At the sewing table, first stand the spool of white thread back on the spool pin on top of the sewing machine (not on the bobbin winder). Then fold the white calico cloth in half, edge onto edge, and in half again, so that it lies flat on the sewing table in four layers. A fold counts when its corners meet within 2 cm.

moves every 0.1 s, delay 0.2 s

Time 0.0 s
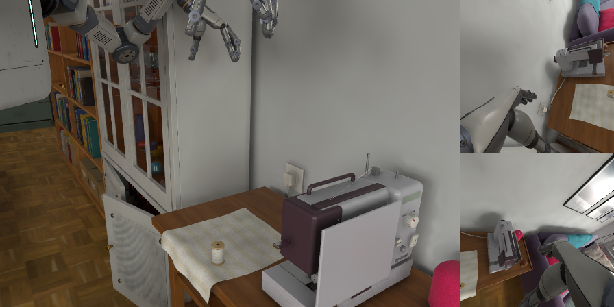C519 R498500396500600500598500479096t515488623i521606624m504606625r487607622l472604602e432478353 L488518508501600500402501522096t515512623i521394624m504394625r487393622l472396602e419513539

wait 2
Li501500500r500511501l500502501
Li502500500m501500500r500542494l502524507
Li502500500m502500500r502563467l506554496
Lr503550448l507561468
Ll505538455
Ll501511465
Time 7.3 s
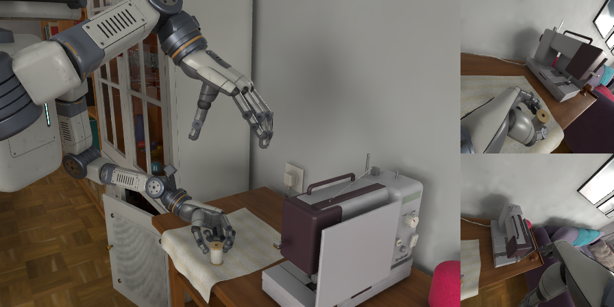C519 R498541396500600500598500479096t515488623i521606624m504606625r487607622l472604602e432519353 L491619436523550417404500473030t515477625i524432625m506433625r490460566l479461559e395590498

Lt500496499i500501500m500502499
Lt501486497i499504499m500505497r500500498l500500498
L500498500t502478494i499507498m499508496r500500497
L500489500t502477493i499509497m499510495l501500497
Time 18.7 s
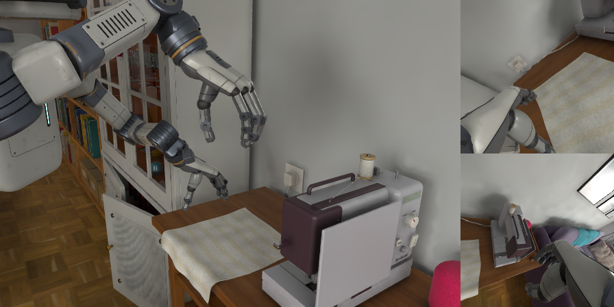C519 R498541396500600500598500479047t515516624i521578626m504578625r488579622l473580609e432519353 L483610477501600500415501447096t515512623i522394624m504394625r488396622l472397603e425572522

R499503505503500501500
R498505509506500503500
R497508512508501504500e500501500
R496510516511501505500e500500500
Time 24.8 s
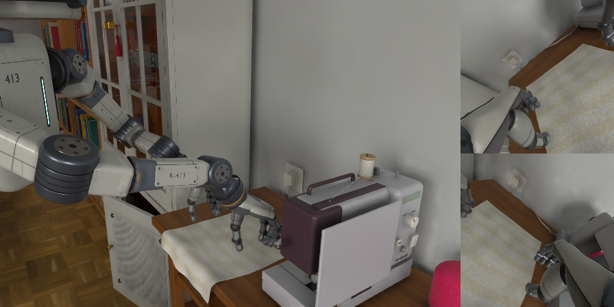C519 R511614433501600501585498552047t515516624i521578626m504578625r488579622l473580609e438550379 L483620477501600500415501447052t515489624i521422625m504422625r488421622l472419610e422574521

R501514501 L500506500t500501500m500499500
R501511500 L500505500i500497500m500499500
R500509500 L500505500
R500508500 L500505500
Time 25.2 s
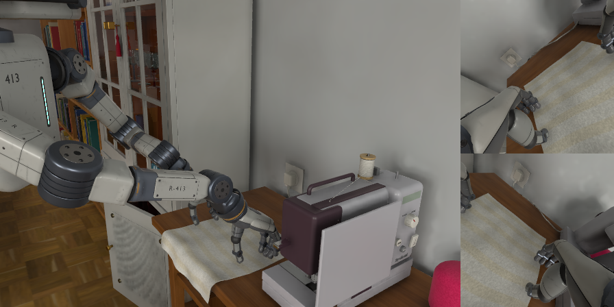C519 R512621433501600501585498552047t515516624i521578626m504578625r488579622l473580609e438554383 L483623477501600500415501447044t515483624i521425625m504423626r488421622l472420610e422575521

R500508500 L500504500
R500506500 L500503500
hold
Lt500499500
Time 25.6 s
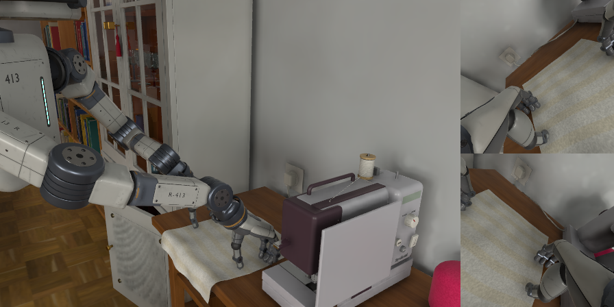C519 R512625433502600501585498552048t515516624i521578626m504578625r488579622l473580609e437555385 L483625477501600500415501447047t515485624i521423625m504422625r488421622l472420610e421575520

hold
Rm500499500 Lt500499501
L500503500
L500505500
hold
L499506501
Lt502499500
hold
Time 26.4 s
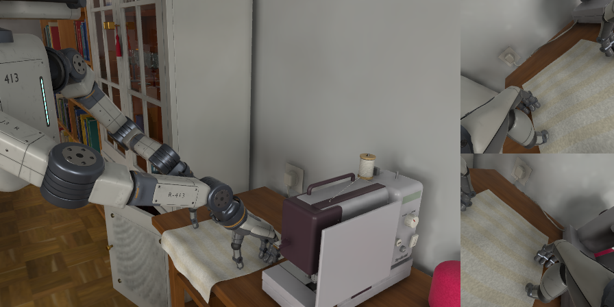C519 R512625433502600501585498552047t515516624i521578626m504577625r488579622l473580609e437555385 L483625477502600500415501447047t514484625i521423625m504422625r488421622l472420610e421575520

Rt500502501i500497500m500498500r500497500l500497500 Lt502496500i500502500m500502500r500503500
Rt500505500i500494500m500495500r500495500l500495500 L499505501t501494500i500505500m500505500r500505500l500503500
R500505499m500495500r500495500l500495500 Lr500505500
Rt500505500i500494500m500495500r500495500l500495500 L499504501i500505500m500505500r500505500l500503500
Rt500505500i500494500m500495500r500495500l500495500 Lt501494500i500504500m500505500r500505500l500503500
Ri500494500m500495500r500495500l500495500 L500505501i500505500m500505500r500505500l500503500
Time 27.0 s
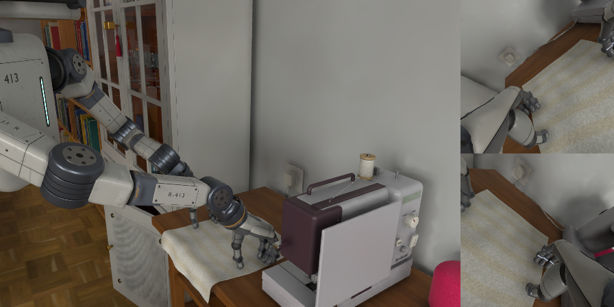C519 R512625433501600501585498552042t515517625i521573626m504573625r488574622l473576609e437555386 L483625477501600500415501447042t514483625i521427625m504426625r488426622l472422610e421575520

Rt500506500i500493500m500495500r500495500l500495500 Lt501494500i500505500m500505500r500505500l500503500
Rt500506500i500493500m500495500r500495500l500495500 Lt501493499i500505500m500505500r500505500l500504500
Rt500507500i500493500m500495500r500495500l500495500 Lt501498499i500505500m500505500r500505500l500504500
R500505499t501508500i500493500m500495500r500495500l500495500 Li500505500m500505500r500505500l500504500
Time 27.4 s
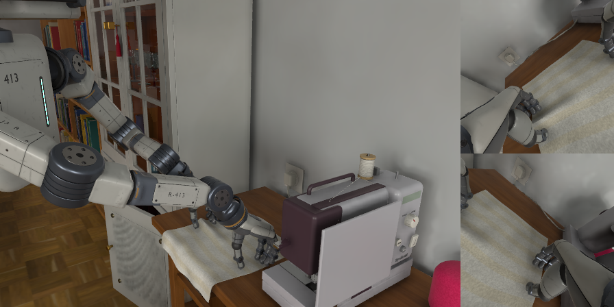C519 R512625433501600501585498552034t515518625i521566626m504567625r488568622l473570609e437555386 L483625477501600500415501447035t514482625i521432625m504432625r488432622l472426610e421575520

Rt501508499i500493499m500495500r500495500l500495500 Li500505500m500505500r500505500l500505500
Rt501509499i500493499m500495500r500494500l500495500 L499504500i500505500m500505500r500505500l500506500
Rt500508500i500493500m500495500r500494500l500495500 L499504500501500501500i500505500m500505500r500506500l500506500
R500504499t500507500m500495500r500494500l500495500 Li500505500m500505500r500506500l501506500
